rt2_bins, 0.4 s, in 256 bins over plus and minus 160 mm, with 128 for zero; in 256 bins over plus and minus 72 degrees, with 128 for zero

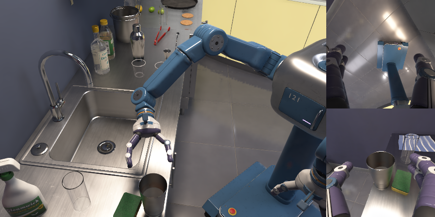R 744 -157 180, 48 84 -26, 87 -50 0, 109, tips 0 -64 145, 12 63 147, -12 63 147. L 546 225 204, 0 0 -100, 0 -100 0, 126, tips 0 75 145, 12 -74 147, -12 -74 147. Camera 1025 277 837, -46 -60 -65, -80 60 0

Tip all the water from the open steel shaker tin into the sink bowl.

0 141 149 85 128 128 128 69 128 132 128 128 124 128 128 124 128 128 128 128 128 128 128 0 128 128 128 128 128 128 128 128 128
